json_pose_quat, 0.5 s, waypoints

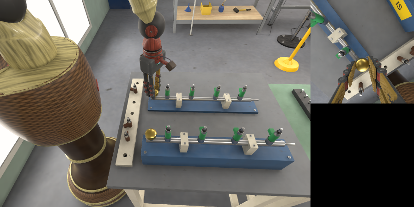R 430 -144 116, -1 0 -100, -83 -56 1, 34. Base. Camera 286 -631 631, 19 62 -76, 95 -32 -2
{"arm": {"position": [0.430, -0.144, 0.116], "rotation": [0.003, 0.883, -0.470, -0.001], "gripper": 0.034}, "base": [0.000, 0.000, 0.000]}

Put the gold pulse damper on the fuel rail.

{"arm": {"position": [0.440, -0.130, 0.117], "rotation": [0.002, 0.965, -0.263, 0.002], "gripper": 0.000}}
